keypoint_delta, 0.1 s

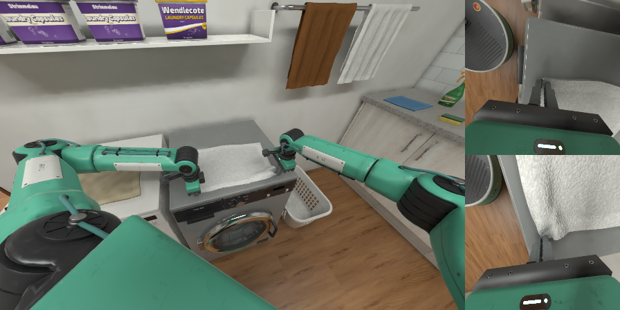R 219 559 495, -3 100 9, -28 -10 95, 3. L -155 561 383, -3 100 8, -27 -9 96, 8. Head 28 42. Camera 1426, 0 67 74, 100 0 0

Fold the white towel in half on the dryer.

R500503501499500503501501494 L499505501502502492498500507
